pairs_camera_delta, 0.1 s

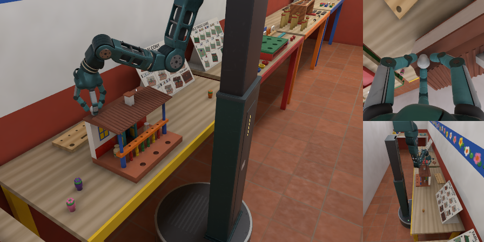R -324 -48 1095, 0 85 53, 100 4 -7, 33, tips 0 -25 152, 22 13 153, -22 12 152. Base. Camera 774, 0 -85 -53

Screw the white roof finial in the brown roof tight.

position x=+0 y=-1 z=-1 rotation rx=-0.3 ry=-10.6 rz=-6.6 grip=+1 index index_x=-1 index_y=-1 index_z=+0 middle middle_x=+0 middle_y=+0 middle_z=+0 | base forward=+0 left=+0 turn_left=+0.0
